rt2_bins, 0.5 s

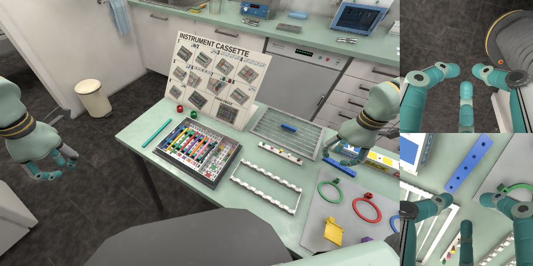R 348 -525 67, 0 0 -100, -68 74 0, 41, tips 0 -28 147, 24 14 147, -25 14 147. L 418 289 144, 0 0 -100, -4 -100 0, 20, tips 0 18 146, 16 -9 147, -15 -9 147. Base. Head -11 49. Camera 101 -17 567, 65 -13 -75, -20 -98 0

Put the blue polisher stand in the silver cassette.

0 120 107 113 129 129 111 182 128 128 128 128 128 128 128 128 128 128 128 128 128 128 128 218 128 128 128 128 128 128 128 128 128 128 128 128 128 128
